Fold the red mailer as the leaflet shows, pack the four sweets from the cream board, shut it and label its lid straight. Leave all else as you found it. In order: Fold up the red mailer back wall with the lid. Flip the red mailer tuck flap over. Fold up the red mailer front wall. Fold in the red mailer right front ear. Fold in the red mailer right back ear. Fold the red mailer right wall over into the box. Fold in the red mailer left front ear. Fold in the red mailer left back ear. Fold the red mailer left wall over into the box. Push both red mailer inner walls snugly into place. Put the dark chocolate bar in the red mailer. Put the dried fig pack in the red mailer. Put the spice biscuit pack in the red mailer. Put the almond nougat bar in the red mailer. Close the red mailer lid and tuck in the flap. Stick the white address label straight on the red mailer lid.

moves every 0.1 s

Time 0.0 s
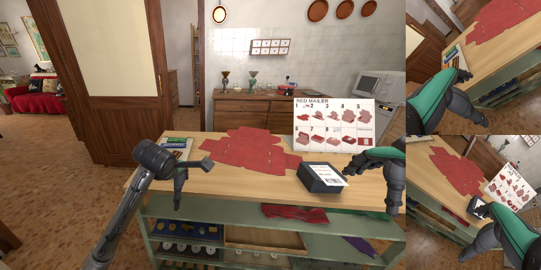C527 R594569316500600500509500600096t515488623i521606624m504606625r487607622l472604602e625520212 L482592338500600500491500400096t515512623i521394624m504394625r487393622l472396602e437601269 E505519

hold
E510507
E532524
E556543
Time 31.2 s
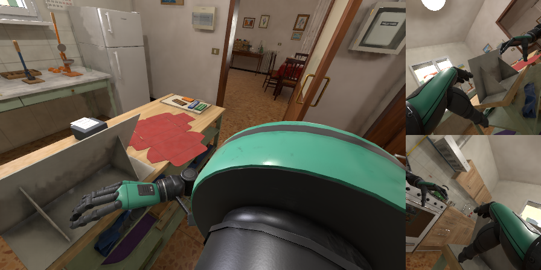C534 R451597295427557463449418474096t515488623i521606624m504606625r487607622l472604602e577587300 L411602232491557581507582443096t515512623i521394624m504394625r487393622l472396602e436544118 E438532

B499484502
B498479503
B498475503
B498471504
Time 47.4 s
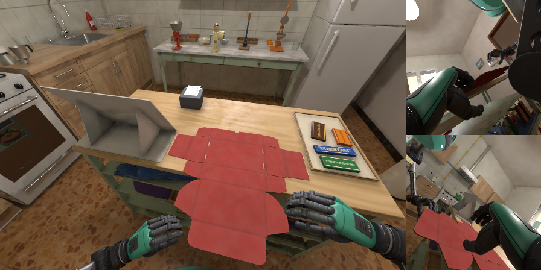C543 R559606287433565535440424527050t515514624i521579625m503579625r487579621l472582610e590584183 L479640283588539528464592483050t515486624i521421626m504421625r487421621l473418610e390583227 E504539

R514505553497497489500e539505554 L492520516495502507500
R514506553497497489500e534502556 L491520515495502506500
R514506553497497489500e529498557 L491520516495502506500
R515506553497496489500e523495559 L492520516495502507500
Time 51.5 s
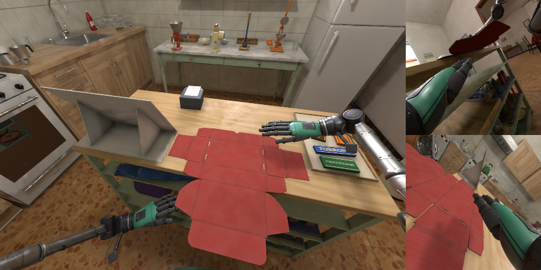C543 R578615355468594515408466521030t556604575i526643596m504653602r483645598l460623585e601574265 L468667303575566509439574470029t555396574i527357597m504346602r482356598l460377585e397586252 E504539

Le498492516
Le499492516
Le500492516
Le501492516
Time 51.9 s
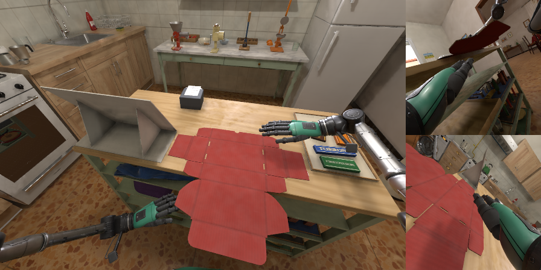C543 R578614355468594515408466521030t556604574i526643596m504653602r483645598l460623585e601574265 L468667303575566510439574470029t555396574i527357597m504346602r482356598l460377585e396583259 E504539

Le502492516
Le503493516
Le504493516
hold
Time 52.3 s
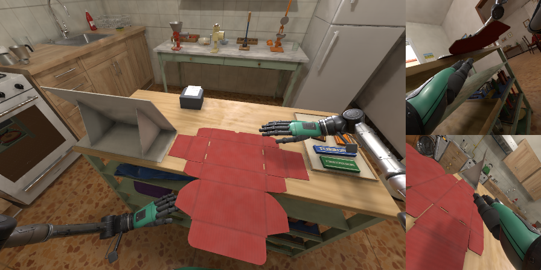C543 R578614355468594515408466521030t556604574i526643596m504653602r483645598l460623585e601574265 L468667303575566509439574470029t555396574i527357597m504346602r482356598l460377585e398579265 E504539

hold
hold
hold
R500511500 L513497500e502499504
R500523500 L526494500501500499500e504500506
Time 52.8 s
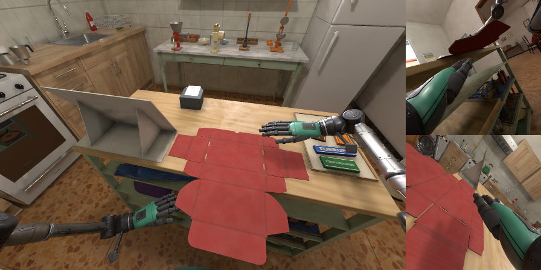C543 R578616355468594515408466521030t556604574i526643596m504653602r483645598l460623585e600575266 L470667303575566509439574470029t555396574i527357597m504346602r482356598l460377585e398579267 E504539

R500533499 L537492500501500498500
R501537499 L542492500501500498500
R500534500 L544491500501500498500
R500528500 L544491500501500498500
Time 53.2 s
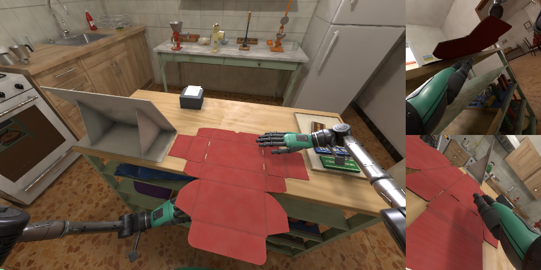C543 R578631354468594515409465521030t556604574i526643596m504653602r483645598l460623585e596577268 L487663303577563510441576471029t555396574i527357597m504346602r482356598l460377585e402581268 E504539

R500521500 L543490501501500498500
R500516500 L542490501501500498500
R501513500 L535491500500500498500
R500512499 L526494499500500498500e512505505
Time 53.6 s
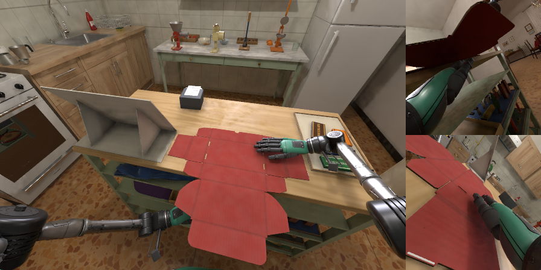C543 R578638354468594515408465521030t556604574i526643596m504653602r483645598l460623585e592576272 L503660303578561511443577472029t555396574i527357597m504346602r482356598l460377585e407584270 E504539

R500507500 L514497499
hold
Ri500500501 L500500500
Rm500499502
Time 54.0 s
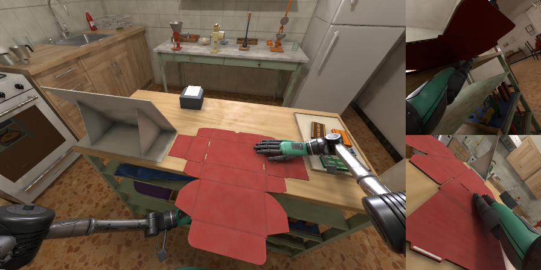C543 R578640355468593515409465520031t556604574i527644595m504654601r483645598l460623585e591575274 L508659303579560511444578472029t555396574i527357597m504346602r482356598l460377585e409585271 E504539

R500502500i500499502
R500504500
R499506500i501499501m500496504
R499507500m500495505
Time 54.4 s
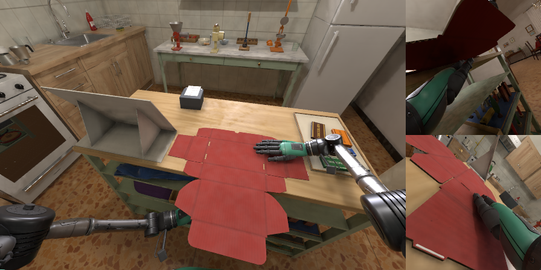C543 R578641355467593515409464520032t556604574i527646594m504655600r483645597l460623585e590575275 L508659303579560511444578472029t555396574i527357597m504346602r482356598l460377585e409585271 E504539

R500507500m500496504
Rt500500501i501497504m500496504
Ri501496505r500499501
hold
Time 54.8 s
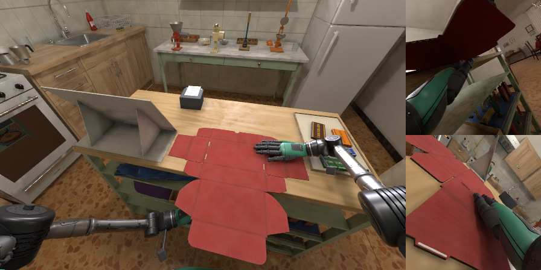C543 R578641355466593515409463520031t555604574i527646594m504655599r482645596l460623585e589574276 L508659303579560511444578472029t555396574i527357597m504346602r482356598l460377585e409585271 E504539

Rr500499502
R500506500 L500498500
R500508500i501496505m500496505 L500492501
R500509500i501495505r499500500 L500486501
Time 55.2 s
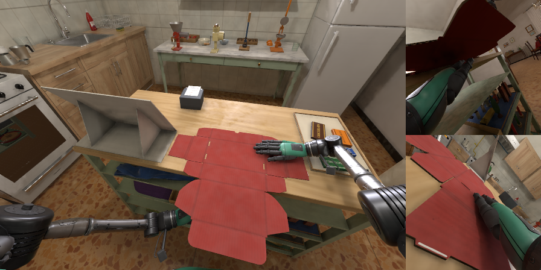C543 R578641355465593515409463521031t555605574i527646594m504655599r482646597l460623585e589574276 L508657303579560511444578472029t555396574i527357597m504346602r482356598l460377585e408584271 E504539

R501510500t501499502m501495506 L499483501500500501500
Ri501494506m501494507r500499501 L498481501500500502500
R501510500t502498503i501493507m501493508r500499501 L498480501499500504500
R501511500t499498503 L498479501498500505500
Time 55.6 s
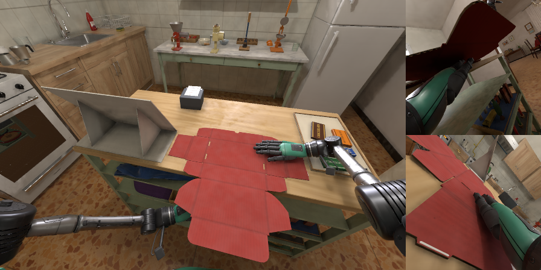C543 R578642355465592515410462521031t555605573i527645594m504655599r482646596l460623585e588572278 L508650303577563511441576471028t555396574i527357597m504348603r482356598l460377585e402580271 E504539

Rt501497503i501491509m501492509r500499501 L497479501498500505500
Rt498499504i501492509r500498502 L498478503498500506500
R502512500t495500504m501492509 L500476508498498509500
Rt501498503i501492509r501498502 L503474513497497513500
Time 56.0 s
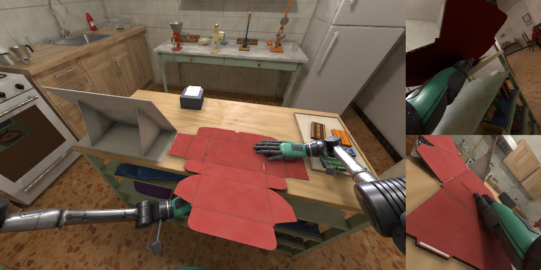C543 R578642355464592516410461521030t555604574i526645594m504655600r482645597l460623585e588572279 L506641305569572509434568468028t555396574i527357597m505349605r483357599l460377585e396573271 E504539

Rt501497504m501491509r501498502 L505474516496496515500m500496496
Rt500497504m502491510 L506474517496495517500m500496495
Rt502497503i502492509m502491510r501498502 L507476514496496519500r499497496
Ri502492509 L507478512495496520500m499501501r499496496e504513493
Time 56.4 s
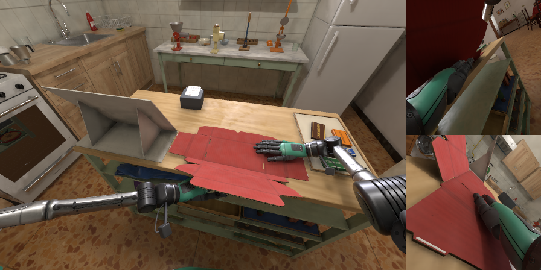C543 R578641355464592516410461521031t555604574i526644595m503654601r482644597l460623585e588571280 L508632310548587508421547460029t555396574i527357597m505347603r483358600l460379587e393570269 E504539

Rt500498503i502491510r501498502 L509479515496495519500m499500499r498496495l500499499
L511481519498494518500m500501500r498496496l500498498
Rr501498502 L512482521499495516500m500501500l499497497
Rt501498503r501498502 L511485521500496514500m500497496
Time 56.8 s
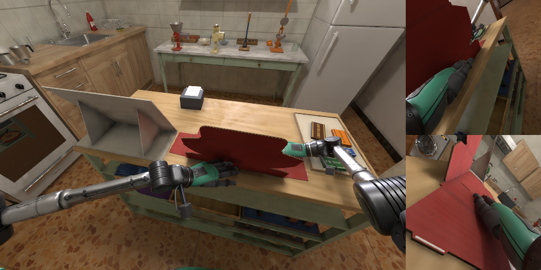C543 R578641355464592516410461521030t555604574i526644596m504654602r482644598l460623585e588571280 L510624316524597506415524452027t555396574i527357597m504351608r483355598l461378586e399575273 E504539

Rm503492508r502498503 L508488521500498512500m500495494r498498498
Ri503491510 L506491521500499510500r498499499l499499498
Rm503491508r501499502 L505493520499499510500r497500499l500499499
Ri502492509m503491509r501500501 L505494520498499510500r497496494l500501500
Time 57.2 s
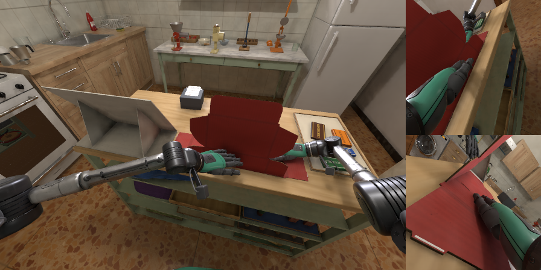C543 R578641355464592516411461521030t556604574i527644596m504654602r483644599l460623585e588571280 L512620323508600506413510451028t555396574i527357597m504349606r484357600l460376584e407573281 E504539

R502514499498499494500i502491509 L504496521498500510500m500501500r496495493l500501501
Rr501500500 L504498522497500511500r495494492l500501501
R502513499 L504501521496500511500m500496495
Rt500499503i502492508 L505502519495500510500m500494493
